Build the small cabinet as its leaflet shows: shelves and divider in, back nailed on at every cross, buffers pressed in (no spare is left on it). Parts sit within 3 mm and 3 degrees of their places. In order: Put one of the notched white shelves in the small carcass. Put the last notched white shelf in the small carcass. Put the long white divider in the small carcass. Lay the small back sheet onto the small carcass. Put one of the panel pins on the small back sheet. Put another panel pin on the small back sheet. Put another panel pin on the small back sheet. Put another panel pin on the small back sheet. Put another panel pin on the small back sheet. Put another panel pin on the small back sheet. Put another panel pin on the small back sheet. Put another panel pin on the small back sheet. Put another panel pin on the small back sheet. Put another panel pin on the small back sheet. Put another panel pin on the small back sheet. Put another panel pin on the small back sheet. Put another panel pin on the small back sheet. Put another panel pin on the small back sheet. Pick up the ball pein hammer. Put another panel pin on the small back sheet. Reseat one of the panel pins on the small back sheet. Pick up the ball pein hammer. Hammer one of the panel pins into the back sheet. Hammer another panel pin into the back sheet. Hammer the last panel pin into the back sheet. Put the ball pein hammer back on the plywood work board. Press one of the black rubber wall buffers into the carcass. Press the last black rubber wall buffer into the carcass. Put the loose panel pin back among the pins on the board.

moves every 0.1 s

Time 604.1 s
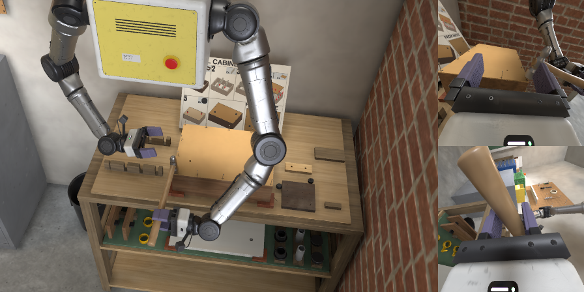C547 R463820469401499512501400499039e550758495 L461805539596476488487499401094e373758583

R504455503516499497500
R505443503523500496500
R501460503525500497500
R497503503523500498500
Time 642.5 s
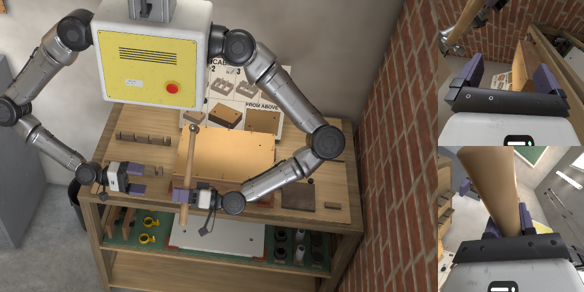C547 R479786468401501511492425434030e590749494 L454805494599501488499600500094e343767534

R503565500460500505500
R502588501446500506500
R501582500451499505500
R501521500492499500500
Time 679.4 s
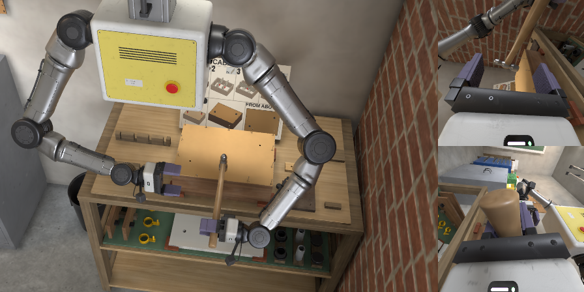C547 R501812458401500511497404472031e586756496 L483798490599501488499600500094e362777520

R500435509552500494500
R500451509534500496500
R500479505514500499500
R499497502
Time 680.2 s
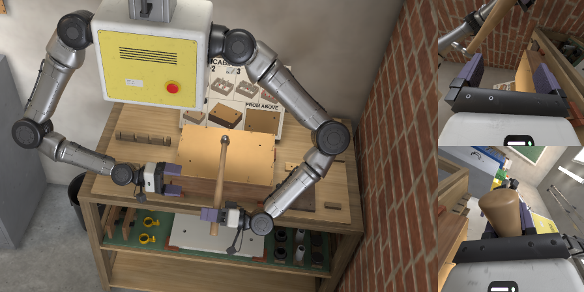C547 R501801459401500512494415448031e593745495 L484798489599501488499600500094e362777520

R499567495447500505500
R499562495452499504500
R501515493492499500500
R502460495530500498500
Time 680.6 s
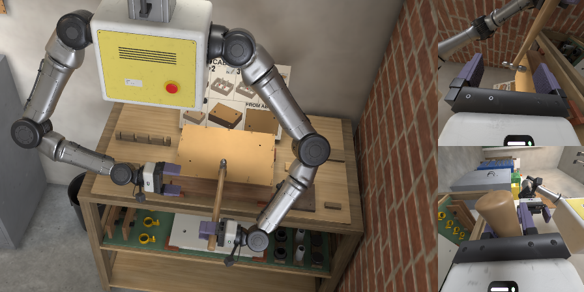C547 R500815457401500511498402481031e583760497 L483798490599501488499600500094e362777520

R502406505549503507500
R500382516550506518500
R500413516533505517500
R500464508
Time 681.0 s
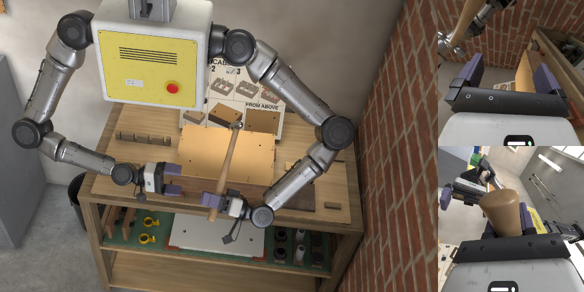C547 R501779462403476511510427432031e596743497 L484798490599501488499600500094e362777520

hold
hold
R497545495483496492500
R495592490463493485500
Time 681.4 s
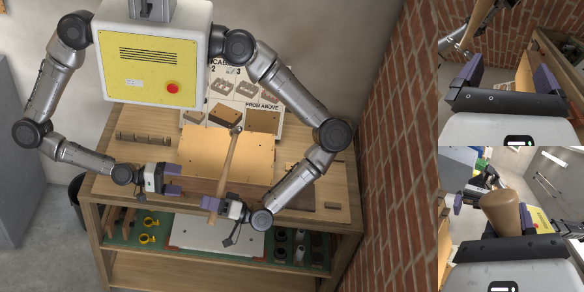C547 R501784461403479512510421440031e595745497 L484798490599501488499600500094e362777520

R494621489450495482500e456553496 L499500500
R496616490454498481500
R502542490489499491500
R505446490525500505500
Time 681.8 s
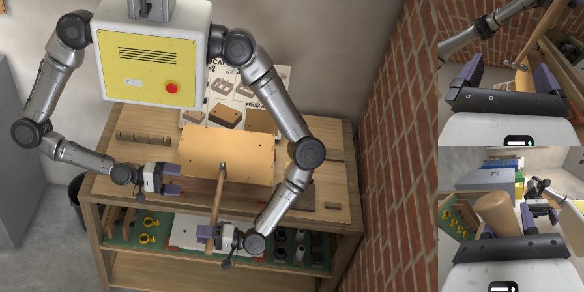C547 R499818457401501512497402482031e579762495 L483798490599501488499600500094e362777520

R505388502544502515500
R500381520550505517500
R497419523537506512500
R498463512518503506500
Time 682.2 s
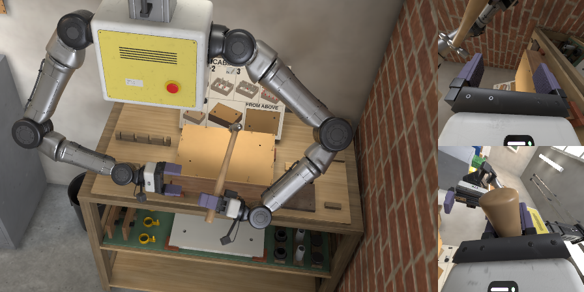C547 R499781461403478511509425435031e595744497 L484798490599501488499600500094e362777520

hold
hold
R498546496482497492500
R497592492463494485500
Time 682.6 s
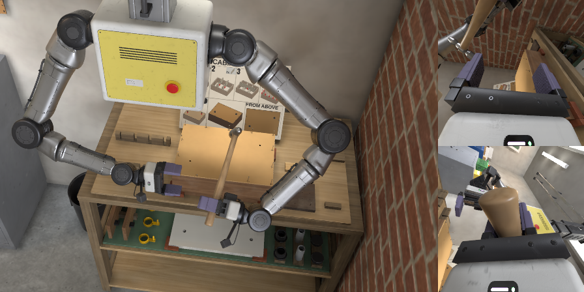C547 R499791461402483512508415447031e594746497 L484798490599501488499600500094e362777520

R497620491451495482500
R498615491454498481500e454548498
R503539490488499491500
R507443489525500505500
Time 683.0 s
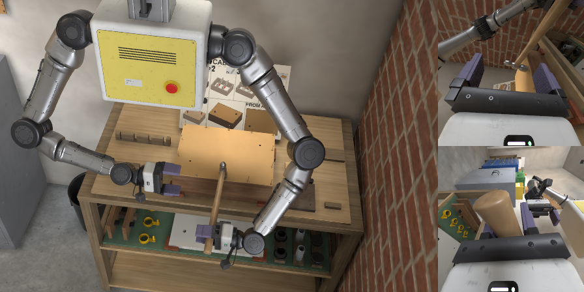C547 R498819457401502512496402482031e579762496 L483798490599501488499600500094e362777520

R508383501544501515500
R503376521549505518500
R498415526536506513500
R498461514
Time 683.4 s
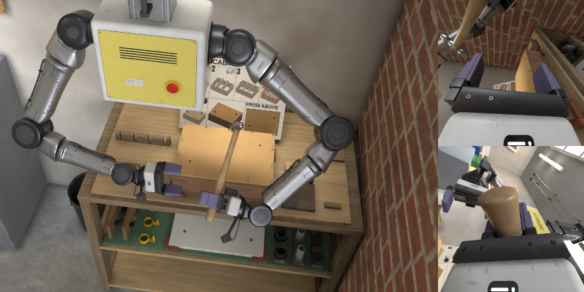C547 R500780462403478511510425435031e596744498 L484798490599501488499600500094e362777520

hold
R501499499501500501500
hold
R500500500
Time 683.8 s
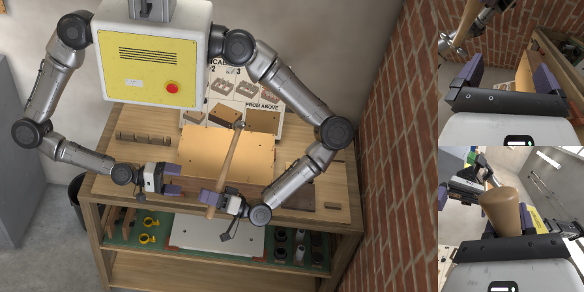C547 R500779463404475511512426434031e596744498 L483798490599501488499600500094e362777520

R499502499501500498500
R499538495487497493500
R498585490469494486500
R497615488456495482500
